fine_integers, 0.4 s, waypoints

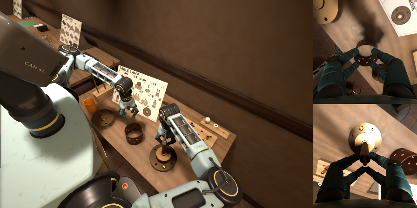R 408 -16 186, 0 0 -100, -67 75 0, 16, tips 18 -16 130, 19 16 131, -19 6 128, -19 -5 128. L 336 241 190, 0 0 -100, 96 -30 0, 27, tips 19 22 131, 19 -21 131, -19 -21 131, -19 21 131. Base. Camera 132 -285 857, 42 55 -72, 81 -59 2
40802,-1633,18559,11175,-29334,9,1559,1779,-1563,13036,1857,1615,13086,-1857,642,12773,-1857,-501,12758,33629,24131,19015,25273,18615,-24,2673,1861,2162,13098,1857,-2132,13114,-1857,-2107,13102,-1857,2103,13091,0,0,0

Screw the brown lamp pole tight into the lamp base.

41454,-2890,18601,830,-31450,44,82,1820,-339,12503,1857,-423,12187,-1857,-380,12243,-1857,500,12265,33608,24094,19037,25283,18626,-7,2692,1857,2156,13101,1857,-2165,13123,-1857,-2119,13093,-1857,2115,13081,7,1,-3
